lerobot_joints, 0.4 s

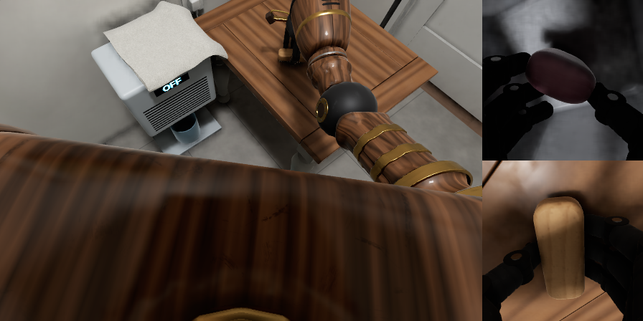R joints 53 -16 44 -10 -97 7, 706 -66 479, 2 0 -100, 100 7 2, 30, tips 0 -25 145, 23 23 146, 0 23 146, -23 23 146. L joints -3 26 44 43 -55 -148, 269 477 71, -8 -14 -99, 48 86 -16, 31, tips 0 28 144, 23 -33 147, 0 -21 146, -23 -15 144. Torso joints 364. Head 8 69. Camera 107 8 1061, 36 5 -93, 15 -99 0
{"right_j1.pos": 53.4, "right_j2.pos": -15.8, "right_j3.pos": 43.7, "right_j4.pos": -9.8, "right_j5.pos": -96.9, "right_j6.pos": 7.4, "right_grip.pos": 24, "right_thumb_x.pos": 0.0, "right_thumb_y.pos": -24.8, "right_thumb_z.pos": 144.6, "right_index_x.pos": 23.0, "right_index_y.pos": 23.1, "right_index_z.pos": 146.3, "right_middle_x.pos": 0.0, "right_middle_y.pos": 23.2, "right_middle_z.pos": 146.4, "right_ring_x.pos": -23.0, "right_ring_y.pos": 23.3, "right_ring_z.pos": 146.5, "left_j1.pos": -2.9, "left_j2.pos": 25.8, "left_j3.pos": 44.1, "left_j4.pos": 43.1, "left_j5.pos": -54.9, "left_j6.pos": -148.4, "left_grip.pos": 25, "left_thumb_x.pos": 0.0, "left_thumb_y.pos": 28.1, "left_thumb_z.pos": 144.2, "left_index_x.pos": 23.0, "left_index_y.pos": -33.1, "left_index_z.pos": 147.0, "left_middle_x.pos": 0.0, "left_middle_y.pos": -21.0, "left_middle_z.pos": 146.2, "left_ring_x.pos": -23.0, "left_ring_y.pos": -14.6, "left_ring_z.pos": 144.1, "t1.pos": 363.9, "pan.pos": 8.4, "tilt.pos": 68.8}

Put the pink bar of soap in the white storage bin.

{"right_j1.pos": 53.4, "right_j2.pos": -15.9, "right_j3.pos": 43.8, "right_j4.pos": -9.9, "right_j5.pos": -96.9, "right_j6.pos": 7.6, "right_grip.pos": 12, "right_thumb_x.pos": 0.0, "right_thumb_y.pos": -4.1, "right_thumb_z.pos": 136.8, "right_index_x.pos": 23.0, "right_index_y.pos": 11.5, "right_index_z.pos": 142.6, "right_middle_x.pos": 0.0, "right_middle_y.pos": 12.1, "right_middle_z.pos": 143.2, "right_ring_x.pos": -23.0, "right_ring_y.pos": 10.6, "right_ring_z.pos": 142.7, "left_j1.pos": -3.1, "left_j2.pos": 26.0, "left_j3.pos": 44.2, "left_j4.pos": 43.2, "left_j5.pos": -54.9, "left_j6.pos": -148.6, "left_grip.pos": 13, "left_thumb_x.pos": 0.0, "left_thumb_y.pos": 9.8, "left_thumb_z.pos": 138.1, "left_index_x.pos": 23.0, "left_index_y.pos": -7.4, "left_index_z.pos": 139.2, "left_middle_x.pos": 0.0, "left_middle_y.pos": -19.2, "left_middle_z.pos": 145.8, "left_ring_x.pos": -23.0, "left_ring_y.pos": -14.5, "left_ring_z.pos": 144.2, "t1.pos": 363.5, "pan.pos": 8.4, "tilt.pos": 68.8}
